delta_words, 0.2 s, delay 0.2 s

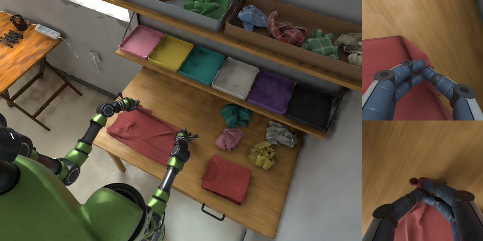R 51 1205 596, 26 83 49, 22 45 -87, 0, tips 0 -4 146, 12 8 147, -12 7 147. L -259 1158 775, 25 83 50, 83 -45 32, 0, tips 0 7 145, 12 -5 147, -12 -5 147. Base. Camera 2017, 1 86 50, 100 -1 0

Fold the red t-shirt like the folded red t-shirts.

R left 4 near 7 tipaway 4 ccw 3 tipright 5t500520489i500484493m500484493 L left 11 down 3 near 26 tipaway 6 cw 3 tipright 1t500480490i500516492m500514493 B500500500
